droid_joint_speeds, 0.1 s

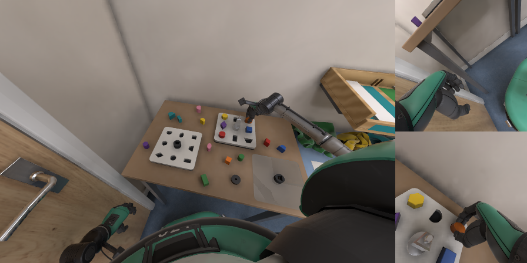R joints 11 56 -14 97 29 -62 49, 505 -440 844, 1 0 -100, 88 -47 1, 19, tips 16 30 124, 23 63 125, 6 65 125, -10 43 56, -22 42 51. L joints -36 32 -7 108 34 -27 -20, 245 238 644, 0 1 -100, -88 47 1, 40, tips 15 -19 125, 21 -74 125, 4 -74 125, -12 -75 122, -27 -77 109. Torso joints 302. Base. Camera 105 -22 1351, 60 -19 -78, -28 -96 2

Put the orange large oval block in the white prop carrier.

[0.00, 0.00, 0.00, 0.00, 0.00, 0.00, 0.00, 0.96, 0.000, 0.000, 0.000, 0.000, 0.000, 0.000, 0.000, 0.000, 0.000, 0.000, 0.000, 0.000, 0.000, 0.000, 0.000, 0.00, 0.00, 0.00, 0.00, 0.00, 0.00, 0.00, 0.58, 0.000, 0.000, 0.000, 0.000, 0.000, 0.000, 0.000, 0.000, 0.000, 0.000, 0.000, 0.000, 0.000, 0.000, 0.000, 0.000, 0.000, 0.000, 0.00]
